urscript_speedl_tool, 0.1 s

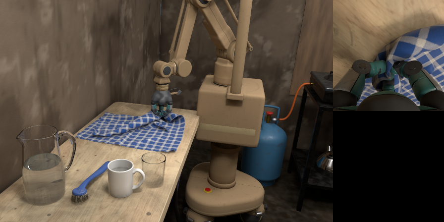R -5 546 1432, 0 100 0, 3 0 -100, 3, tips 0 -13 114, 10 6 113, -10 6 113. Camera 592, 1 35 94, 100 -4 0

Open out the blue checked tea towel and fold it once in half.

speedl(in_tool([-0.001, 0.000, 0.007, 0.00, 0.00, 0.00]), a=5)
rq_move(255)
set_thumb([0.000, -0.024, 0.012])
set_index([0.030, 0.020, 0.030])
set_middle([-0.029, 0.019, 0.027])
